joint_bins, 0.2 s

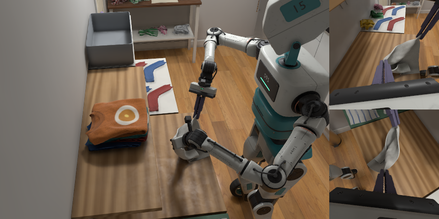R joints 81 55 -89 128 -107 63 20, 416 -108 952, 26 37 -89, 82 -58 0, 5. L joints 61 39 -61 90 90 -60 -33, 555 56 964, 21 -67 -72, -96 -29 0, 4. Torso joints 401. Base. Camera 751 1005 2006, -11 -74 -66, -99 15 0

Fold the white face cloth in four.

133 135 134 128 147 128 103 8 131 137 132 138 136 118 125 2 128 128 128 128
